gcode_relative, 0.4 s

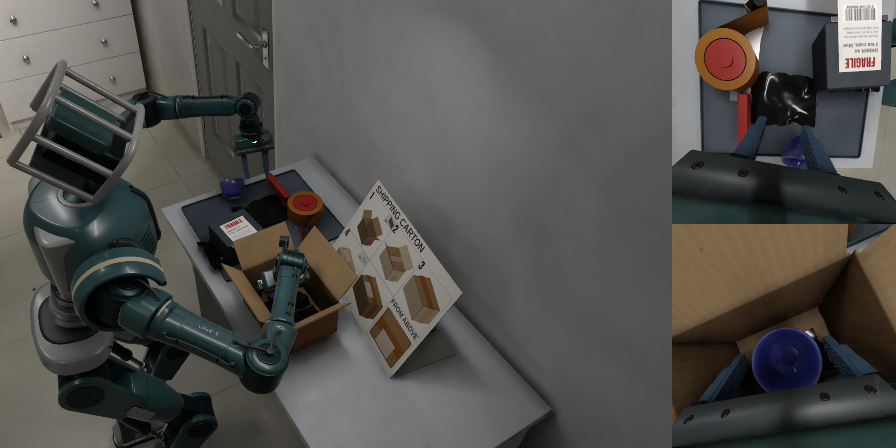R 427 -96 60, 1 42 -91, 100 -5 -1, 104. L 499 282 142, -1 -26 -97, -100 4 0, 48. Base. Camera 64 -1091 1327, 33 64 -70, 91 -41 5

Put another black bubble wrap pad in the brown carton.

T1 G91 G1 X0.8 Y-3.8 Z79.2
T2 G91 G1 X0.7 Y-26.0 Z-77.8 A0.0 B0.0 C0.6 S48.4
